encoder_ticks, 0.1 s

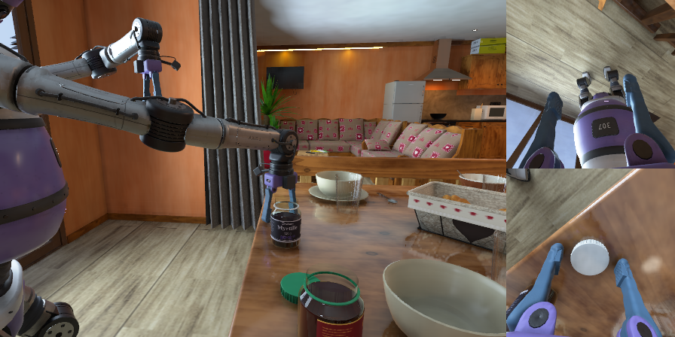R joints 71 25 -69 28 71 -81 -84, 658 -394 20, 0 0 -100, 100 -8 0, 85. L joints 108 9 -83 84 -73 101 -102, 445 -11 342, 0 0 -100, 0 -100 0, 100. Torso joints 231. Camera 119 -955 317, 60 77 -21, 79 -62 0
2857,2333,1268,2365,2852,1126,1093,85,3282,2150,1099,3006,1223,3196,889,100,231

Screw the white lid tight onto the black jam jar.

2854,2333,1268,2367,2850,1130,1094,85,3282,2150,1099,3006,1223,3196,888,100,231
